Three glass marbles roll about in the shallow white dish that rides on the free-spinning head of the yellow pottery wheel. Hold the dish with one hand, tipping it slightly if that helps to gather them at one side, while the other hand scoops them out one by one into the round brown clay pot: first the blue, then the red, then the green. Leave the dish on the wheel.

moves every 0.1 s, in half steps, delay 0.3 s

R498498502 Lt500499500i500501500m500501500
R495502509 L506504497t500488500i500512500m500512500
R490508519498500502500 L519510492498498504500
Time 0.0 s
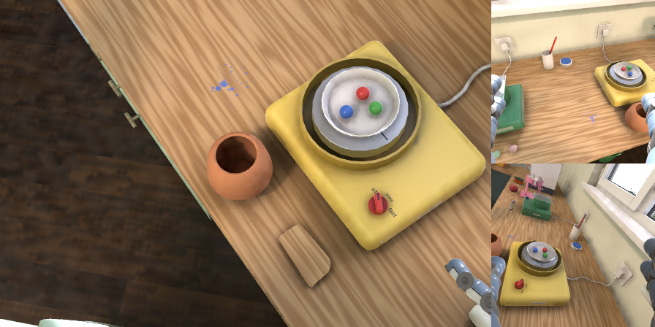C566 R552687311476522595586459531126t500425646i512574647m488574647e544677255 L419683412587542526526505404126t500575645i512426647m488426647e363661370

R482518534495500505500 L537518486497496508500t500489500i500511500m500511500
R476526549493498505500 L556526479495494511500t500492499i500511499m500511499
R469534564491498507500 L578536475494492515500t500494500i500511500m500511500
R465544575491498509500 L597544470492492517500t500494500i500511500m500511500
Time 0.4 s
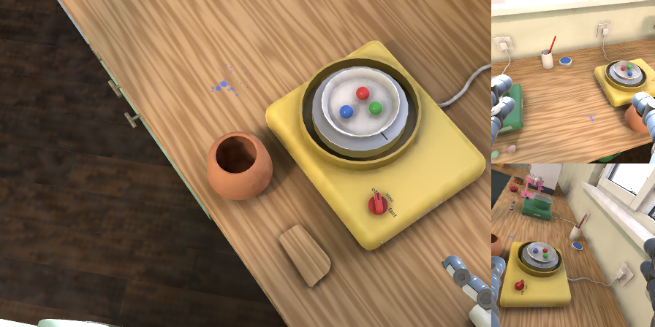C566 R550689315475523594586461532126t500425646i512574647m488574647e543678257 L423685411586544526527504404107t500563646i512439647m488439647e366662369

R462552585489498509500 L607548467492490519500t500494500i500512500m500512500
R459558592487498512500 L610552463490490521500t500493500i500512500m500512500
R455560594487498512500 L608554461490488521500t500492500i500512500m500512500
R453560594487500512500 L608554459490488521500t500492500i500512500m500512500
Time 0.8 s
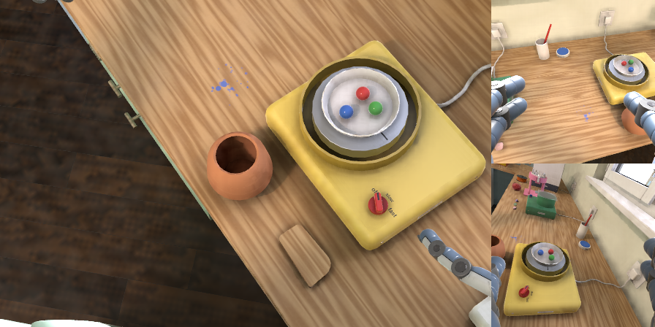C566 R545696327473526593588467535126t500425646i512574647m488574647e539682267 L438693406579554528532503405086t500555646i512452647m488452647e379663364

R453558594487500510500 L608550459490488521500t500491500i500512500m500512500
R453558594485498512500 L612546458492488521500t500491500i500512500m500512500
R453558596485498512500 L614546460492488521500t500491500i500512500m500512500
R457558598487498512500 L616548462490490521500t500489500i500505500m500505500
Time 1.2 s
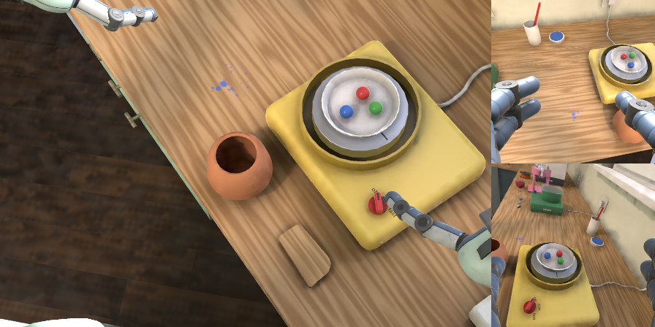C566 R538706341471530591589475537126t500425646i512574647m488574647e533687281 L454701400571564530537502407065t500547646i512464647m488464647e398665358

R459562594487498510500 L616548462490490521500t500488500i500505500m500505500
R460566585487498510500 L614550462490490521500t500488500
R462570573489500509500 L614552460490488521500t500497499i500504499m500504499
R467570562491500507500 L614552462490488521500t500488496i500511497m500511497
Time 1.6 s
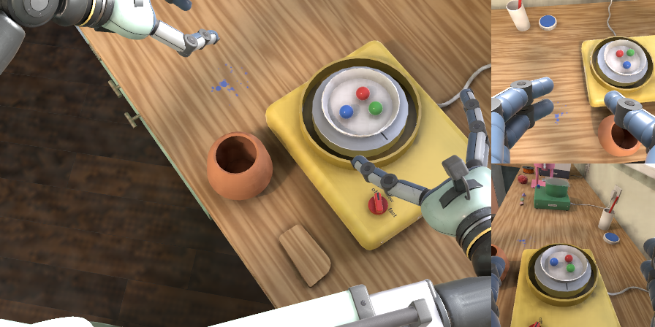C566 R530717359467536587590485541126t500425646i512574647m488574647e529693294 L475711392559574530543502410041t500533646i512474647m488474647e419667354

R476566549493500507500 L613552464490488521500t500495499i500503499m500503499
R482562538495500505500 L613554464490490521500t500485497i500509498m500509498
R489552529494500503500 L605554465492490521500t500501502i500495502m500495502
R493542523 L595556467492490521500
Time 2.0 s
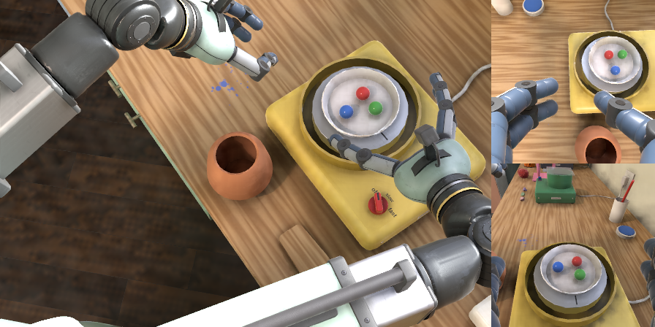C566 R526728368465538585590491542126t500425646i512574647m488574647e526701304 L491719387549582530548503413025t500524644i512482645m488482645e442669351

R496528515 L577556473492490519500
R499516508498500500500 L562556477492490517500
L546550482492492515500
L535538486493494513500
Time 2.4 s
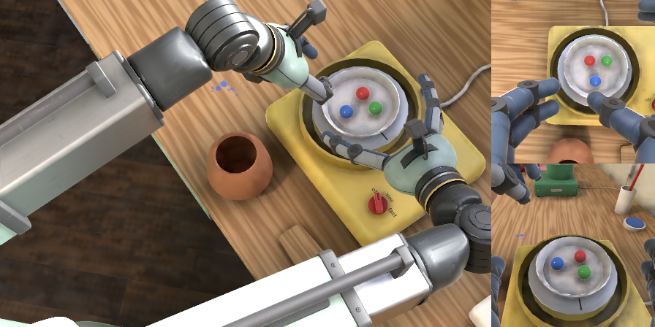C566 R524736373464540584590493542126t500425646i512574647m488574647e526707308 L507729381537589529553505415029t500524645i512478647m488478647e463674349

L521524489497496508500
L511512495
L504504498
hold
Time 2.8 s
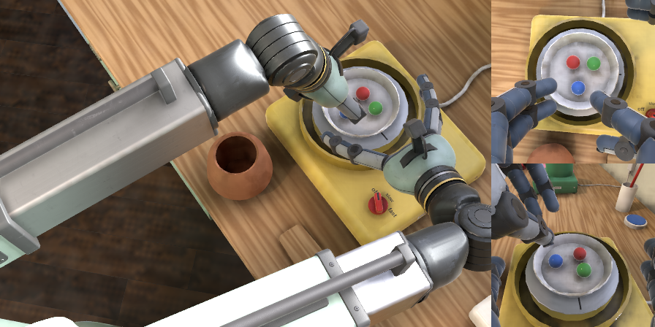C566 R524737373464540584590493542126t500425646i512574647m488574647e526708309 L513736378528592527556507417030t500524645i512477647m488477647e475678349

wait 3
R498496500
R496496500 L496496502
hold
R496496502
hold
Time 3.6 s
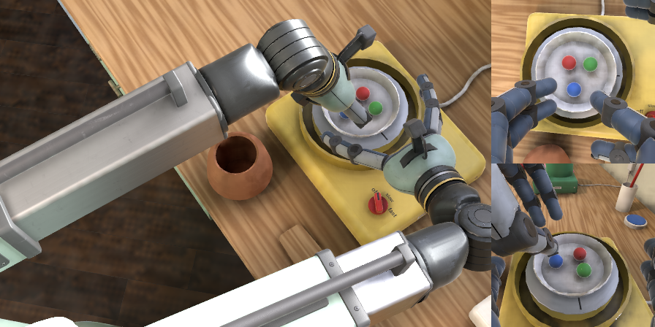C566 R524737373464540584590493542126t500425646i512574647m488574647e526707309 L514737378528592527556507418030t500525645i512477647m488477647e476679348

hold
hold
R497506506
R495518513
R490530521
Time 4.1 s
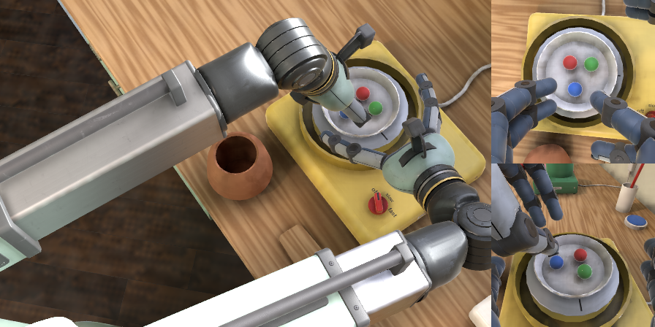C566 R524736373464540584590493542126t500425646i512574647m488574647e526707309 L514737378528592527556507418030t500525645i512477647m488477647e475678349

R489538525
R487540526
R489538525
R490530521500500500500
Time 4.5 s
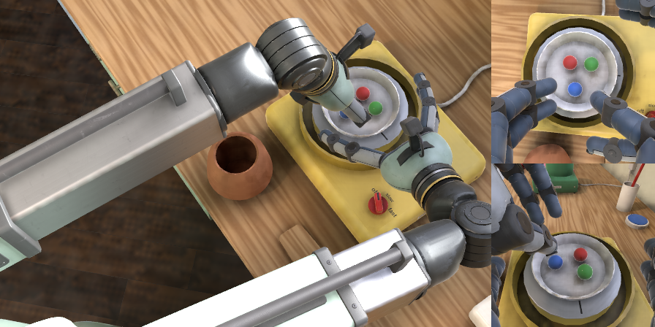C566 R523740375464540584590493542126t500425646i512574647m488574647e525711311 L514737378528592527556507418030t500525645i512477647m488477647e475678349

R494520517
R495512511
hold
hold
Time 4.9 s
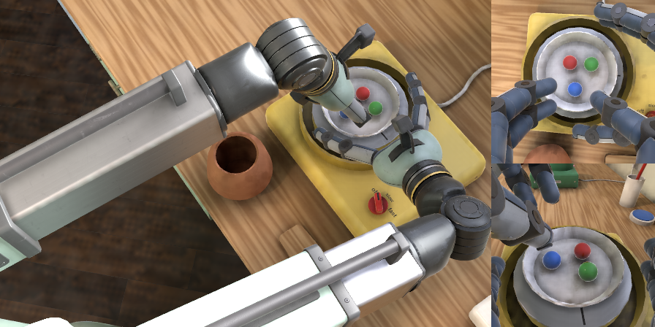C566 R522746380464540584590493542126t500425646i512574647m488574647e525715314 L514737378528592527556507418030t500525645i512477647m488477647e475678349

hold
hold
Rt500511500i500488500m500488500
Rt500512500
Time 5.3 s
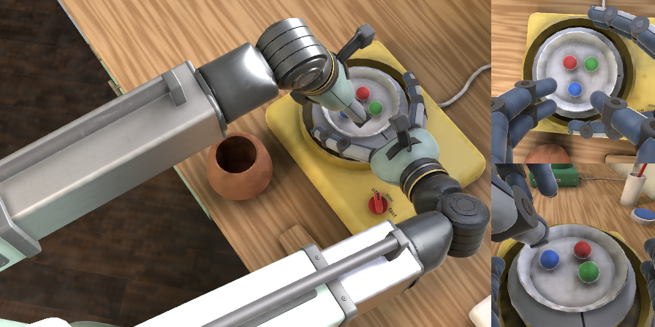C566 R522747380464540584590493542126t500425646i512573647m488573647e525716315 L514737378528592527556507418030t500525645i512477647m488477647e475678349

Rt500511500i500489500m500489500
Rt500502500i500502500m500502500
Rt500497500i500502500m500502500
Rt500500499i500497499m500497499
Rt500503499i500497499m500497499
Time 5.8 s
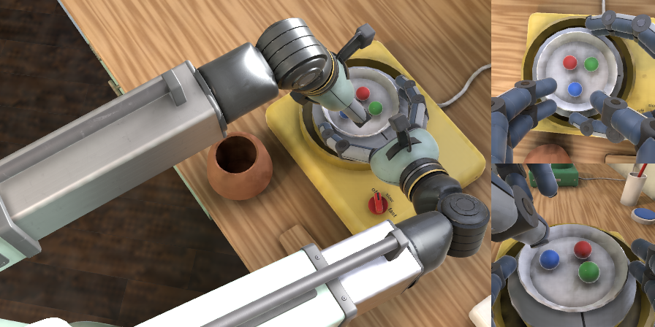C566 R522747380464540584590493542110t500436646i512564647m488564647e525716315 L514737378528592527556507418030t500524645i512477647m488477647e475678349

Rt500505499i500497499m500497499
Rt500502500
hold
Rt500501501
Ri500499501m500499501
Rt500502500
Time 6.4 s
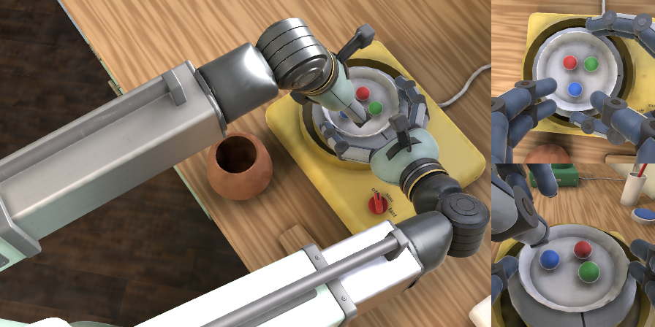C566 R522747380464540584590493542105t500438645i512560646m488560646e525716315 L514737378528592527556507418030t500525645i512477647m488477647e475678349

hold
Ri500499500
hold
hold
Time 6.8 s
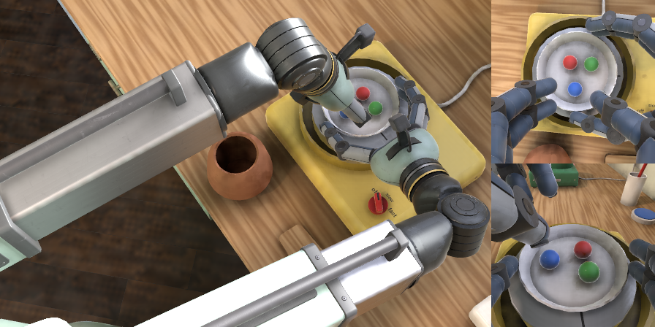C566 R522747380464540584590493542104t500439646i512560647m488560647e525716315 L514737378528592527556507418030t500525645i512477647m488477647e475678349

Rm500498500 L500510502
L504522503
L507538505498500500500
Rm500499500 L507544507
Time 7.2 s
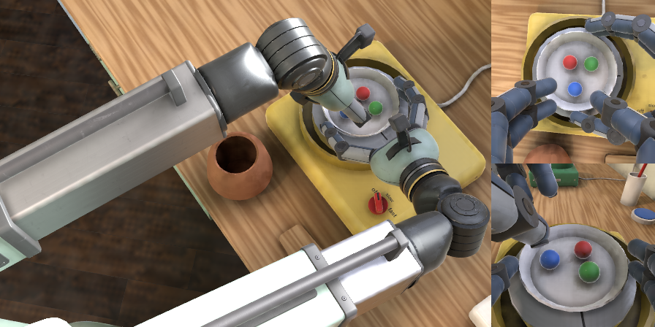C566 R522747380464540584590493542103t500439645i512559647m488560647e525716315 L514737378528592527556507418030t500525645i512477647m488477647e475679349

L507548509
L507546509
L507538507
L505530505
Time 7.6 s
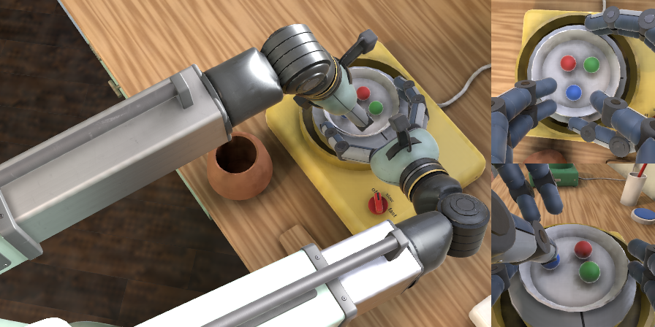C566 R522747380464540584590493542103t500439645i512559647m488560647e525716315 L515743379528593526556506418030t500525645i512477647m488477647e477685350

L502516504
L500508502
hold
hold
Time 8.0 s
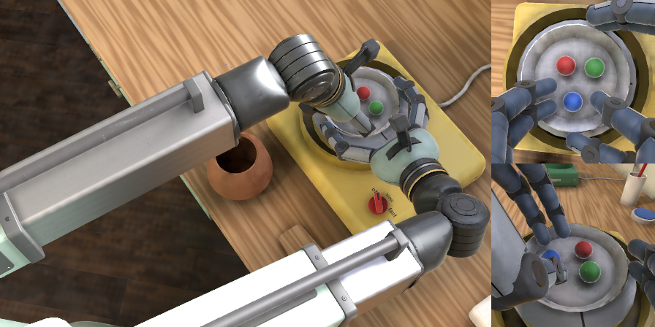C566 R522747380464540584590493542103t500439645i512559647m488560647e525716315 L516749380527593526556506418030t500525645i512477647m488477647e478689351

hold
Lt500494500i500506500m500506500
Lt500488500i500512500m500512500
Lt500488500
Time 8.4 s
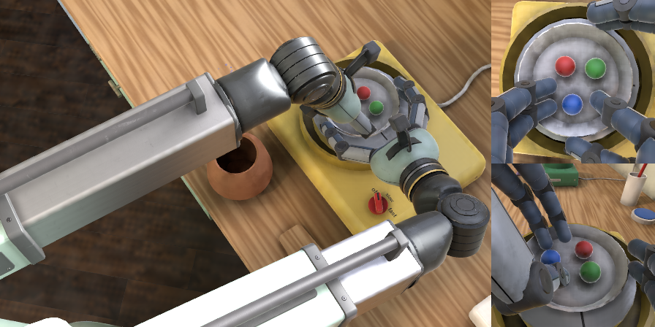C566 R522747380464540584590493542103t500439645i512559647m488560647e525716315 L516750380528593526556506418030t500525645i512477647m488477647e478690351

Lt500493498i500507498m500507498
Lt500485493i500511495m500513494
Lt500476486i500517491m500521489
Lt500476486i500516492m500523489
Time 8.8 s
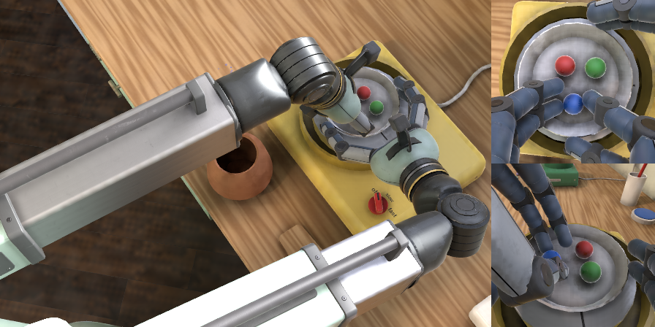C566 R522747380464540584590493542103t500439645i512559647m488560647e525716315 L516750380528593526556506418013t500516646i512488647m488484648e478690351

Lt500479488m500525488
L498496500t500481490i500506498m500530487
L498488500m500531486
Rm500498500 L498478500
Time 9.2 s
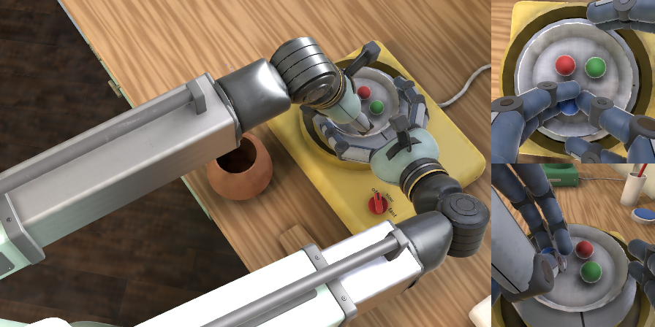C566 R522747380464540584590493542103t500439645i512559647m488560647e525716315 L516750380528593526556506418001t500510642i512501640m488481647e478690351

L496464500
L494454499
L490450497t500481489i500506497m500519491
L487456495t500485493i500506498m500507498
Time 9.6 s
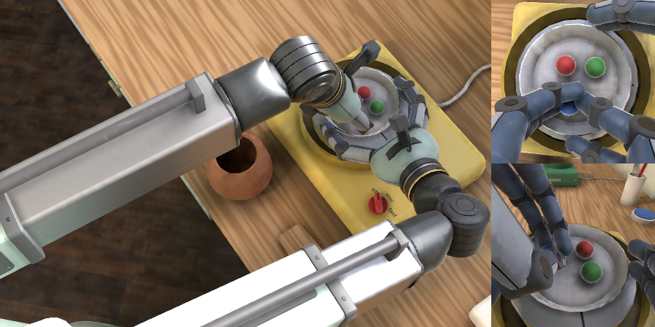C566 R522747380464540584590493542103t500439645i512559647m488560647e525716315 L516748380528593526556506418001t500510643i512502640m488482647e478688351

L490470497t500508505i500489506m500489506
Lt500503502i500495504m500496503
Lt500507504i500490505m500492504
Li500494502m500495502
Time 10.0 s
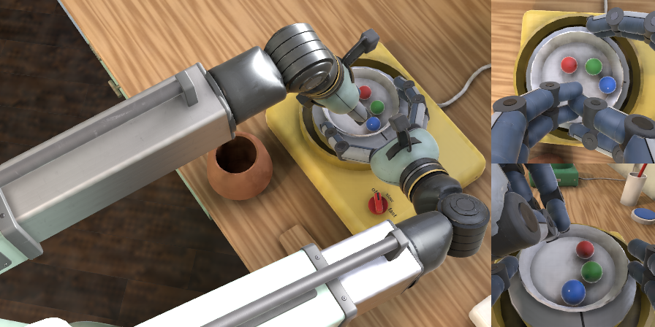C566 R522747380464540584590493542103t500439645i512559647m488560646e525716315 L515741380528593526556506418000t500504641i512500641m488499642e477682350

Lt500504502
hold
L498500498t500512500i500488500m500488500
L498500496t500513500i500487500m500487500
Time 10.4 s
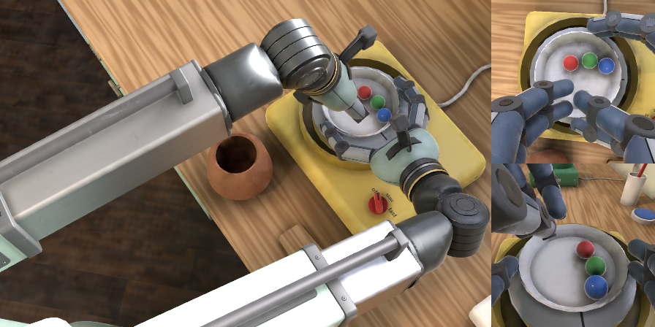C566 R522747380464540584590493542103t500439645i512559647m488560646e525716315 L515740380528593526556506418003t500510645i512491646m488491646e476681350

L497502494m500488500
L497502494
L497502494502500500500
L497500494
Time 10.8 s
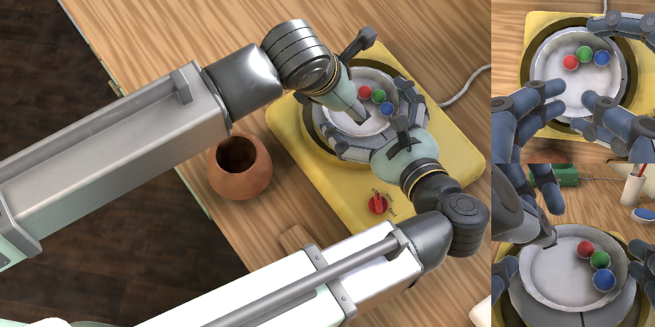C566 R522747380464540584590493542103t500439645i512559647m488560646e525716315 L514740379528593526556506418023t500521646i512480646m488481647e476681350

L498500496
hold
hold
hold
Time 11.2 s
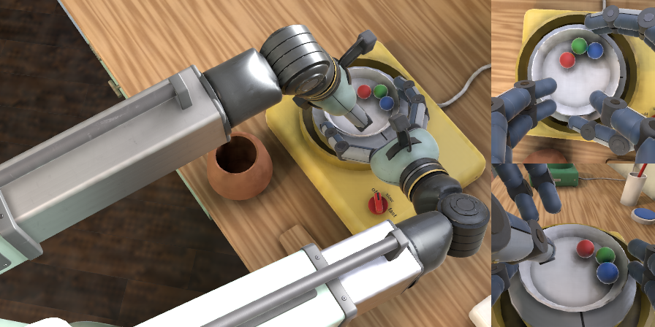C566 R522747380464540584590493542103t500439645i512559647m488560646e525716315 L514741378528592527556507418030t500524646i512477646m488476647e476682349

hold
hold
hold
hold
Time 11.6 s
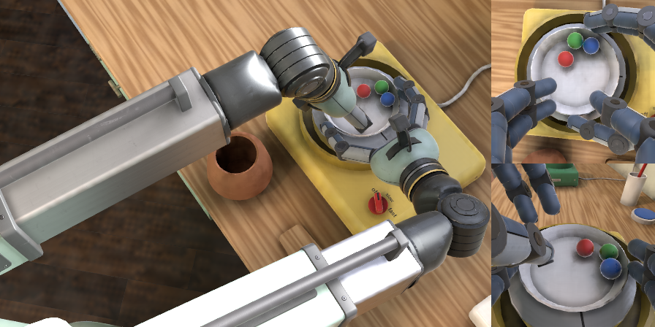C566 R522747380464540584590493542103t500439645i512559647m488560646e525716315 L514741378528592527556507418031t500524646i512477646m488476647e476682348

hold
hold
hold
hold
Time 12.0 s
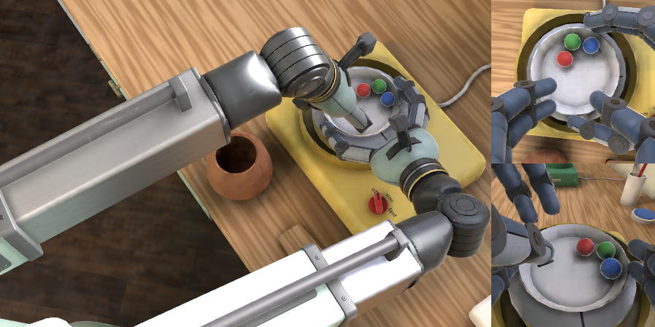C566 R522747380464540584590493542103t500439645i512559647m488560646e525716315 L514741378528592527556507418031t500524646i512477646m488476647e476682348

hold
hold
hold
hold
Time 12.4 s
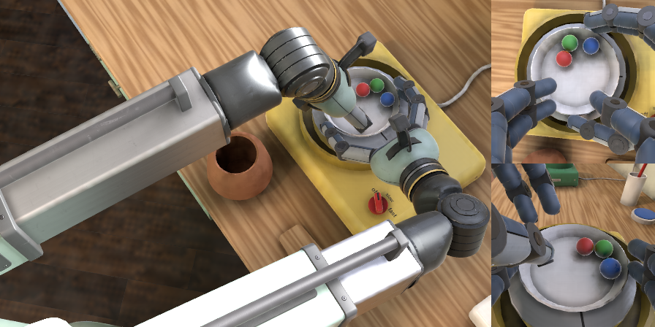C566 R522747380464540584590493542103t500439645i512559647m488560646e525716315 L514741378528592527556507418031t500524646i512477646m488476647e476682348

hold
hold
hold
L500500500498504500500t500495500i500505500m500505500
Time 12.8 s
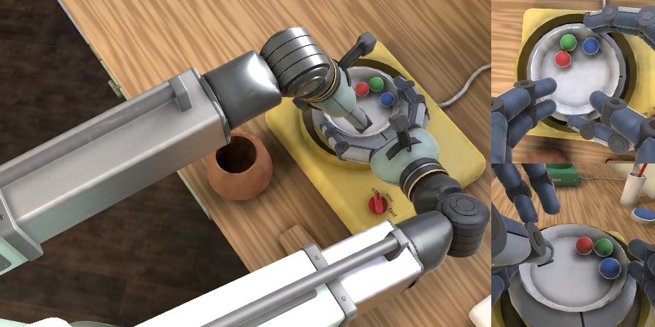C566 R522747380464540584590493542103t500439645i512559647m488560646e525716315 L514741378528592527556507418031t500524646i512477646m488476647e476682348

L500502500496510500500
L500506502494518501500t500495500m500505500
L500508502492524501500t500495500i500505500m500505500
L500510504492530499500t500495500i500505500m500505500
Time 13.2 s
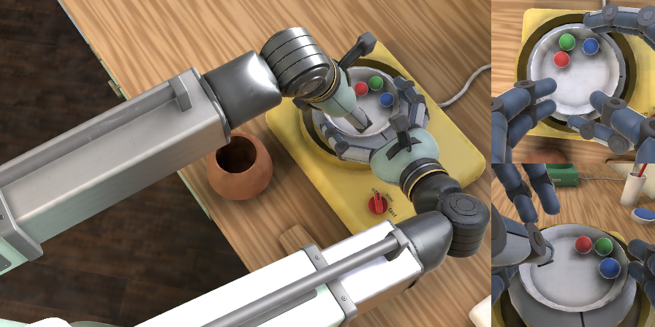C566 R522747380464540584590493542103t500439645i512559647m488560646e525716315 L514741378528592526555507417027t500522646i512478646m488478647e476682349

L501510506492532499500t500495500m500505500
L501510506492530499500t500495500i500505500m500505500
L502510504492528501500t500495500i500505500m500505500
L502520502492522501500t500495500i500505500m500505500
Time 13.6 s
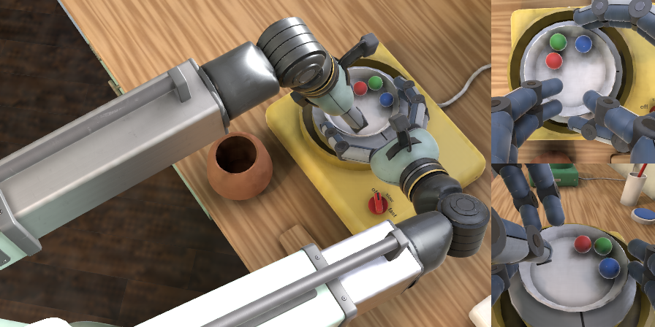C566 R522747380464540584590493542103t500439645i512559647m488560646e525716315 L515743378530594518543503410015t500516646i512484646m488484647e475683354

L500528502494516501500t500495500i500505500m500505500
L498532500t500495500i500505500m500505500
L496528500t500495500i500505500m500506500
L498522500t500499500i500502500m500502500
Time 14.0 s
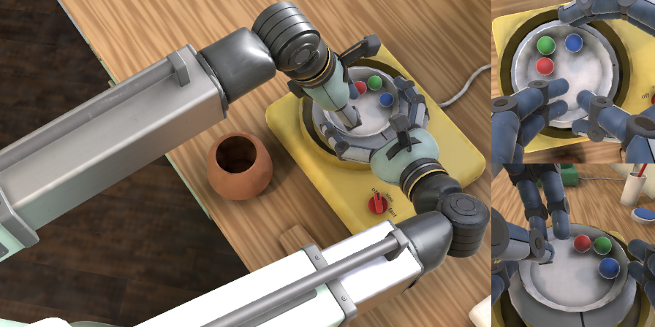C566 R522747380464540584590493542103t500439645i512559647m488560646e525716315 L516746378532594509529499404004t500510646i512489647m488489647e475685358

L498518500t500492497i500506498m500506498
L498512500t500483491i500513494m500513494
L498506498t500474484i500520489m500520489
Lt500475483i500520489m500521489
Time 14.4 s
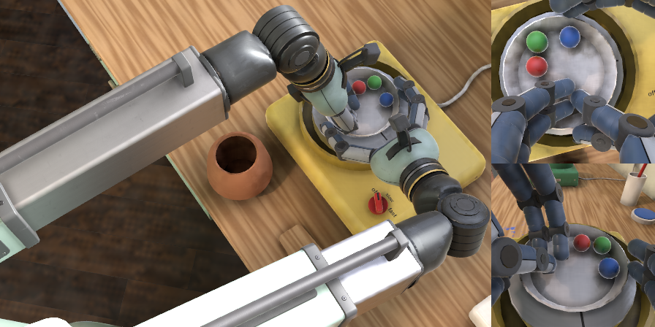C566 R522747380464540584590493542103t500439645i512559647m488560646e525716315 L515750378532594507527498404000t500506646i512494647m488494647e475689359

Lt500479485i500518490m500518490
Lt500480486
Lt500479486i500518490m500518490
Lt500479486
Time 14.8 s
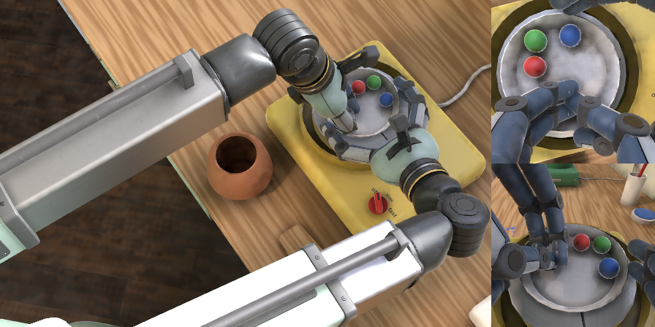C566 R522747380464540584590493542103t500439645i512559647m488560646e525716315 L515751378533594507527498404000t500500643i512498645m488498645e475690359

Lm500518490
hold
hold
hold
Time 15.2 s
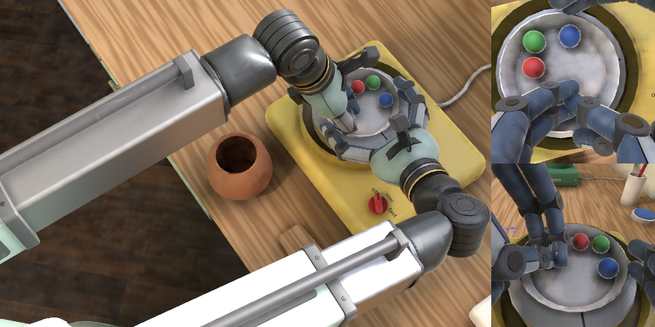C566 R522747380464540584590493542103t500439645i512559647m488560646e525716315 L515751378532594507527498404000t500499643i512498645m488498645e475690359

hold
hold
hold
hold
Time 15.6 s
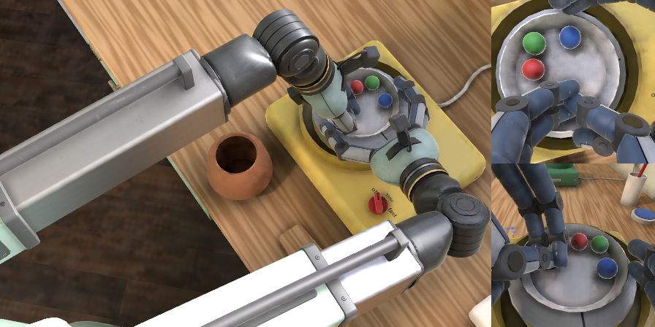C566 R522747380464540584590493542103t500439645i512559647m488560646e525716315 L515751378532594507527498404000t500499642i512498645m488498645e475690359

hold
hold
hold
hold
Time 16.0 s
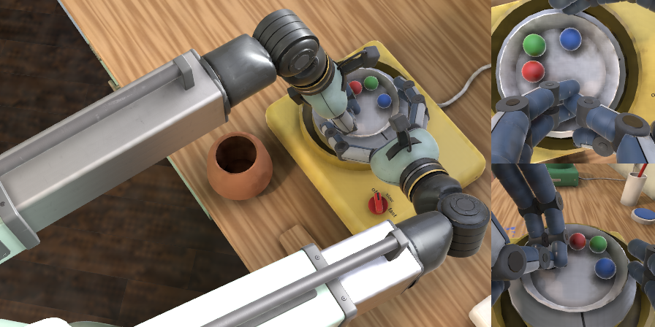C566 R522747380464540584590493542103t500439645i512559647m488560646e525716315 L515751378532594507527498404000t500499642i512498645m488498645e475690359

hold
hold
hold
hold
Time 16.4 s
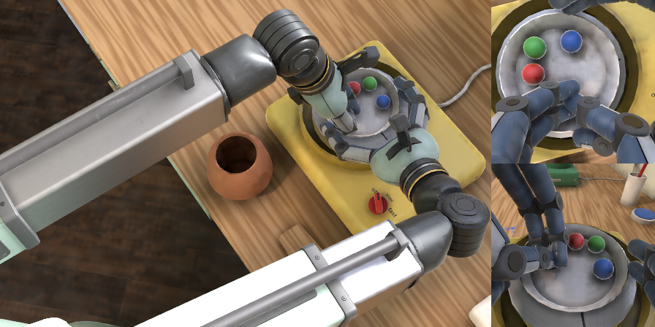C566 R522747380464540584590493542103t500439645i512559647m488560646e525716315 L515751378532594507527498404000t500499642i512498645m488498645e475690359

hold
hold
hold
hold
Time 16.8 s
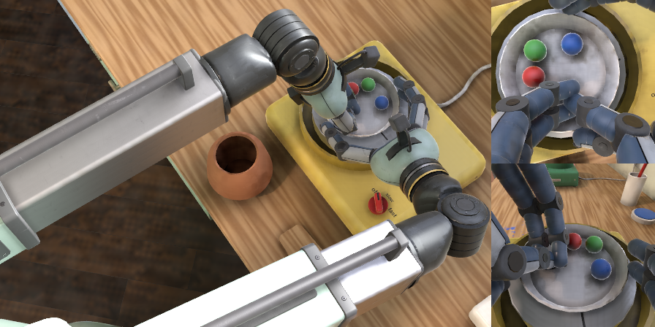C566 R522747380464540584590493542103t500439645i512559647m488560646e525716315 L515751378532594507527498404000t500499642i512498645m488498645e475690359

hold
hold
hold
hold
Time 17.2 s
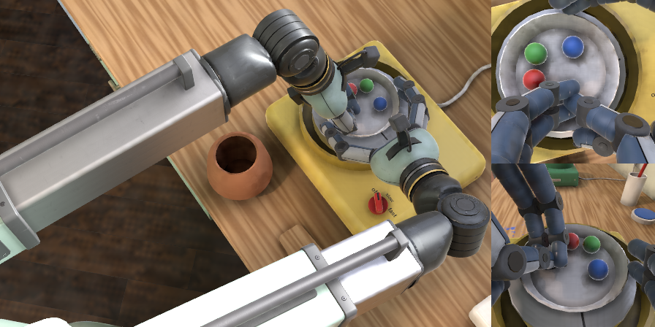C566 R522747380464540584590493542103t500439645i512559647m488560646e525716315 L515751378532594507527498404000t500499642i512498645m488498645e475690359

hold
hold
hold
hold
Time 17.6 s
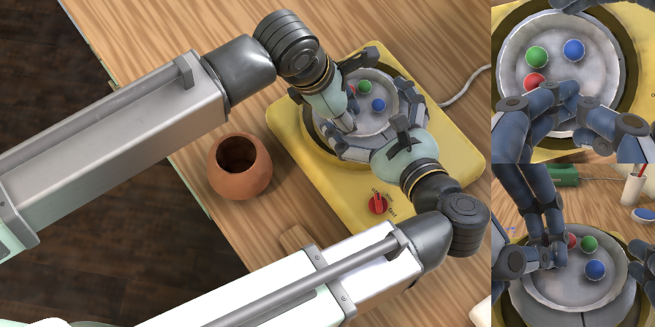C566 R522747380464540584590493542103t500439645i512559647m488560646e525716315 L515751378532594507527498404000t500499642i512498645m488498645e475690359

hold
hold
hold
hold
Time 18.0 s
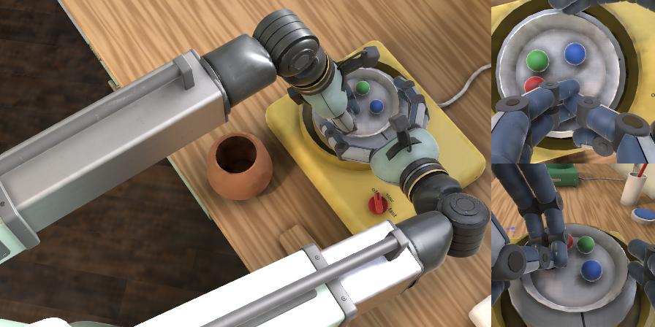C566 R522747380464540584590493542103t500439645i512559647m488560646e525716315 L515751378532594507527498404000t500499642i512498645m488498645e475690359

hold
hold
hold
hold
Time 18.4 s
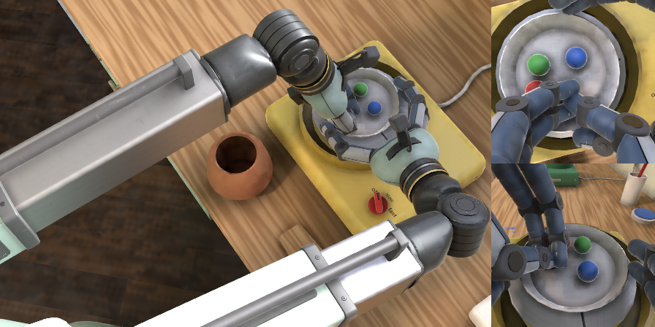C566 R522747380464540584590493542103t500439645i512559647m488560646e525716315 L515751378532594507527498404000t500499642i512498645m488498645e475690359

hold
hold
hold
hold
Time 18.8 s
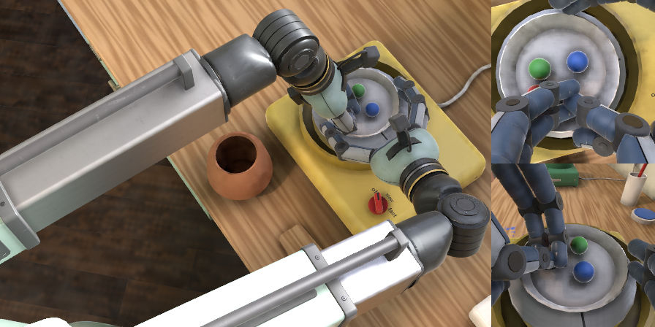C566 R522747380464540584590493542103t500439645i512559647m488560646e525716315 L515751378532594507527498404000t500499642i512498645m488498645e475690359

hold
hold
hold
hold
